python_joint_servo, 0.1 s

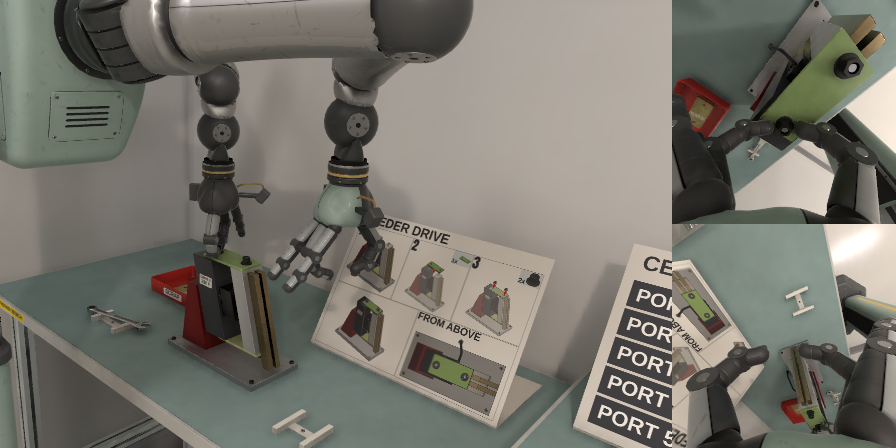R joints 119 77 -129 138 -78 -4 -16, 332 -349 263, 0 0 -100, -96 26 0, 30, tips 0 -25 129, 23 99 132, 0 23 131, -23 102 129. L joints 108 -2 -126 119 -50 0 -114, 344 -13 205, 0 0 -100, -76 -65 0, 22, tips 0 21 129, 23 -102 129, 0 -19 131, -23 -99 132. Torso joints 851. Base. Camera -307 -938 598, 70 66 -28, 70 -71 6
right.servo_j([2.070, 1.344, -2.258, 2.412, -1.362, -0.076, -0.283])
right.gripper.move(0.030)
right.move_thumb(0.000, -0.025, 0.129)
right.move_index(0.023, 0.099, 0.132)
right.move_middle(0.000, 0.023, 0.131)
right.move_ring(-0.023, 0.102, 0.129)
left.servo_j([1.892, -0.036, -2.191, 2.080, -0.867, 0.000, -1.991])
left.gripper.move(0.022)
left.move_thumb(0.000, 0.021, 0.129)
left.move_index(0.023, -0.102, 0.129)
left.move_middle(0.000, -0.019, 0.131)
left.move_ring(-0.023, -0.099, 0.132)
torso.move(0.851)
base.move(0.000, 0.000, 0.000)

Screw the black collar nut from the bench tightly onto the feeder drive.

right.servo_j([2.070, 1.345, -2.258, 2.412, -1.363, -0.076, -0.284])
right.move_index(0.023, 0.103, 0.128)
right.move_ring(-0.023, 0.103, 0.130)
left.servo_j([1.857, -0.014, -2.158, 2.078, -0.917, -0.017, -1.559])
left.move_ring(-0.023, -0.102, 0.129)
